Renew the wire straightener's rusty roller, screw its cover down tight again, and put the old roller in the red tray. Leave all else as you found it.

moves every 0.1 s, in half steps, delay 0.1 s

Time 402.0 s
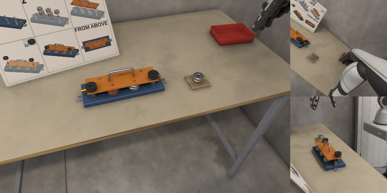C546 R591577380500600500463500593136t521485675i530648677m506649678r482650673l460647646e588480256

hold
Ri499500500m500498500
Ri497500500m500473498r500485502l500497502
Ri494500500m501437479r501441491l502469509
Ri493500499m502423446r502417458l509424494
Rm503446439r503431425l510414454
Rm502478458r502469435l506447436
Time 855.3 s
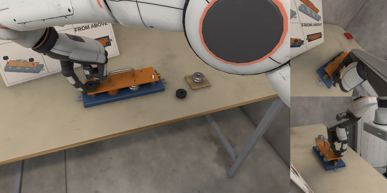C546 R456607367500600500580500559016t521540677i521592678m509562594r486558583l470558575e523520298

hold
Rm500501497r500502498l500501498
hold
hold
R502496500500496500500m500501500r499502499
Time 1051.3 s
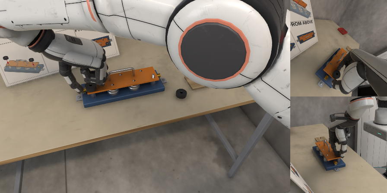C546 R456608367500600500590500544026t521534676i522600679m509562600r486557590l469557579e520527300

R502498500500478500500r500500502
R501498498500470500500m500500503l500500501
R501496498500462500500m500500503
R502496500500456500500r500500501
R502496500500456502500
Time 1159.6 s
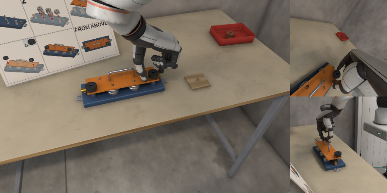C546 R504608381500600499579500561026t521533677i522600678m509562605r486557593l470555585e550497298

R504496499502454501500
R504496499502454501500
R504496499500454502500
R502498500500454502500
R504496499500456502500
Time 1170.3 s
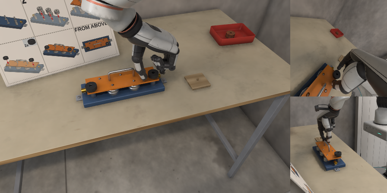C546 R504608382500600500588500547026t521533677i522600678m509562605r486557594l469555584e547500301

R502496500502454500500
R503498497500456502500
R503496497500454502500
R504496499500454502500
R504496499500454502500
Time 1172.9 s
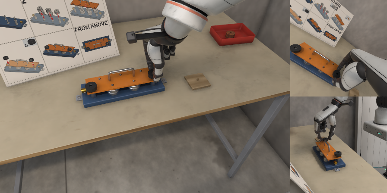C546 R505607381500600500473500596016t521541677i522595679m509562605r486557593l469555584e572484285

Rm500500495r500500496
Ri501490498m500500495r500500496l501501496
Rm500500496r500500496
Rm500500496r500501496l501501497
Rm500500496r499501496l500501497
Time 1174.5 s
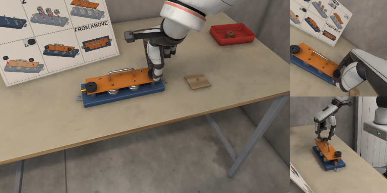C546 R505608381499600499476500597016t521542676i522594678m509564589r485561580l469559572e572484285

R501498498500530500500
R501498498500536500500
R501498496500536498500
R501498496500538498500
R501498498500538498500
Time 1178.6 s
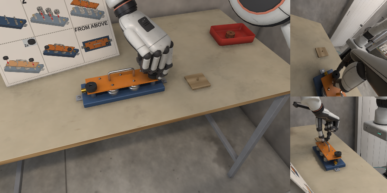C546 R504607382500600500579500439017t521539677i522591677m509564589r485561580l469559572e541521321

hold
R504498499
hold
R502498500
hold
hold
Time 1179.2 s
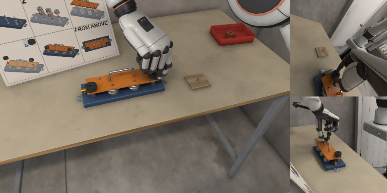C546 R504607382500600500579500439017t522540677i521592677m509564589r485561580l469559572e541521321

hold
Rt501508498i501495499
Rt500502500i500499500r501500500l499500500
Rt500499500i500501500
Rt500499500i500501500
Rt500498500i500502500
Rt500498500i500502500r499500500l501500500
Rt500494500i500505500m500500503r499499502l501500502
Rt500495500m500498509l502496504
Rt500497500m500497511r500497509l501498504
Rm499498511r500498505l501498507
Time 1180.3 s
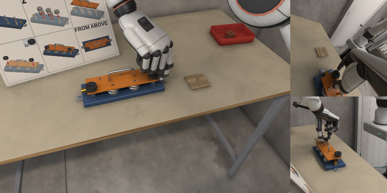C546 R504607382500600500579500439026t521533677i521598678m509563595r486560582l469557575e541521321

Rm499500507l501499506
R506498499500494500500r500500503l501500504
R506498500500488500500m500501502l501500503
R504498499500478500500i499500500r500500503
R503498497502468500500m500500502r500500503l500500502
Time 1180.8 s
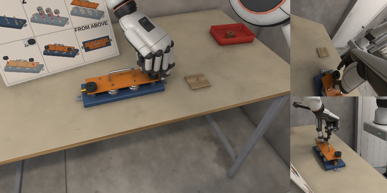C546 R504608382500600499583500444026t521533677i522599678m509562604r486558590l470556583e541520320

R501496498502458500500m500500501r500500503l500500502
R502496500500454500500
R502498500500454500500r500499502
R504498499500454500500
R503496497502454500500
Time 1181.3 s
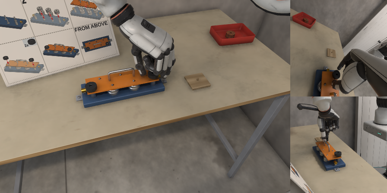C546 R504608382500600499598500482026t521533677i521600678m509561605r486557593l469556585e541514314

R501496498502454500500
R502496500502454501500
R502496500500454502500
R504496499500454500500
R502496500502454500500
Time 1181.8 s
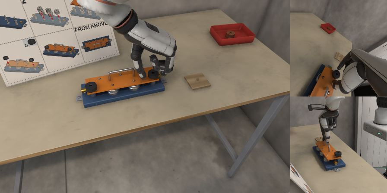C546 R504608381499600499597501526026t521533677i521600678m509561605r486557594l469556585e544504305

R501496498502452500500
R501496498502454500500
R502498500502456501500
R502498500500454502500
R503496497500454502500
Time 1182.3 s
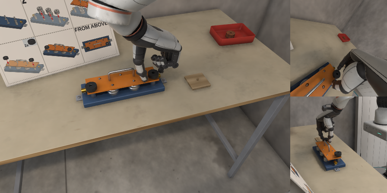C546 R504608381500600500576500565026t521533677i521600678m509561605r486557594l469556585e551496297

R504496499502454501500
R504496499502454501500
R504498499500454500500
R504498499500454502500
R504498499500454502500
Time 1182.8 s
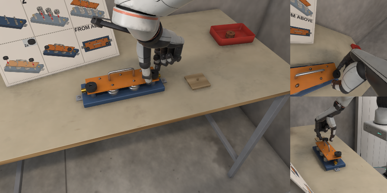C546 R504608381501600499540500592026t521533677i521600678m509561605r486557594l469556585e560489291

R504496499500456502500
R504496499500454502500
R504496499500454502500
R504496499500454502500
R504496501500460502500
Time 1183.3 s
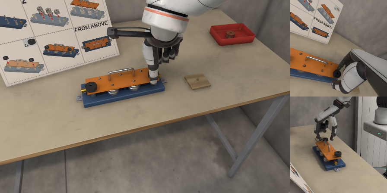C546 R504608380501600499496501600026t521533677i521600678m509561605r486557594l469556585e568485286

R504498501500468502500
R502498501500476502500
R502496501500486502500
R502496500500494502500
hold
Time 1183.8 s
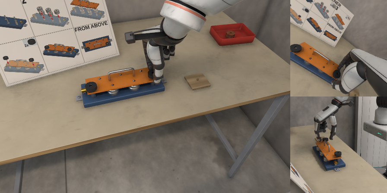C546 R505607381500600500473500596026t521533677i521600678m509561605r486557594l469556585e572484285

hold
Rt500504500i500497500
Rt500510500i500492500
Rt500513500i501488500
Rt500511500i501488500
Rt500500499i500498499l501500499
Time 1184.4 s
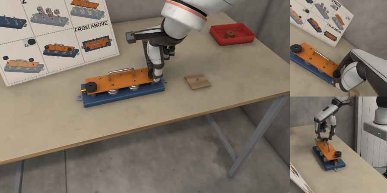C546 R505607381500600500473500596016t521541677i521595678m509561605r486557594l469556585e572484285

Rt501504498i501495498m500500497r500501497l501500497
Rt501508497i502491497m500499495r500500496l501500496
Rm500500495r500500496
Rt500509498i501489498m500500495r500500496l501501496
Rm500500495r500500496
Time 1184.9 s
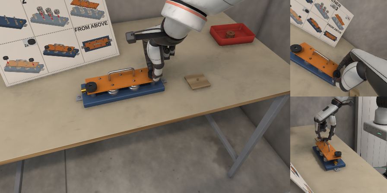C546 R505607381500600500473500596014t522542676i522595678m509561601r486557590l470556581e572484285

Ri501489497m500500496r500501496l501501497
Rm500500496r500501496l500501497
Rm500500496r500501496l500501497
hold
R503498497500504500500t501509498m500501496r499501497l500501497
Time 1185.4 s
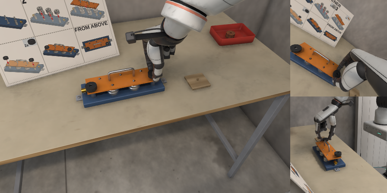C546 R505607381500600500473500596014t521542676i522594678m509562594r486558584l470558576e572484285

R503498497500510500500
R503500497500518500500m500502498r499502498l500501498
R503500497500524500500
R503498497500532500500
R503498497500536500500m500501499r500502499
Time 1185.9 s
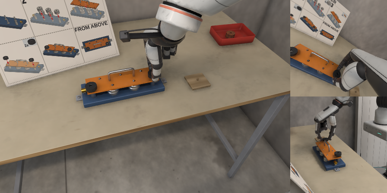C546 R505607381499600500485500599015t521543676i522595678m509564590r486559580l469559573e571484285

R503498497500536498500
R504498499500538498500
R504500499500538500500
R503498497500536500500
R503498497500536498500
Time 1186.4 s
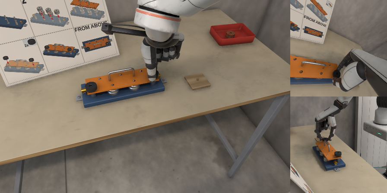C546 R504607381499600500519500598015t522543676i522594678m509564589r486561580l469559573e566486287

R503498497500536498500
R503498497500538498500
R504498499500536498500
R502498500500536498500
R502498500498536500500
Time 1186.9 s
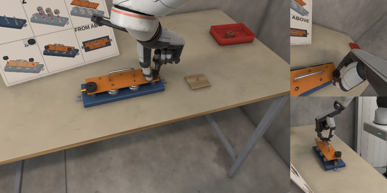C546 R504607381499600500551500586015t523543677i522594678m509564589r486561580l469559573e559490291

R504500499498536500500
R504498499500536498500
R503498497500536498500
R503498497500536500500
R504498499500536500500
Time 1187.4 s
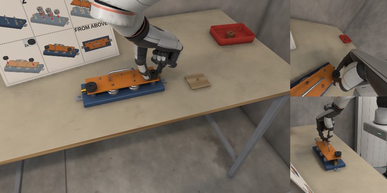C546 R504607381500600500575500566016t522542677i522593678m509564589r486561580l469559573e552495296

R504500499498536500500
R504500499498536500500
R504498499500536498500
R504498499500536498500
R504498499500536500500
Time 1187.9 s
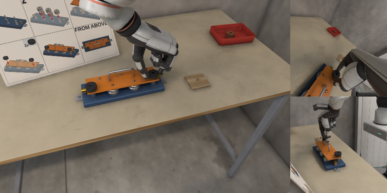C546 R504607381500600500594500533016t522541677i522592677m509564589r486561580l469559573e546501302

R504498499498536500500i501492498
R504498499498536500500
R504498499500536500500
R504498499500536500500
R504500499500538500500
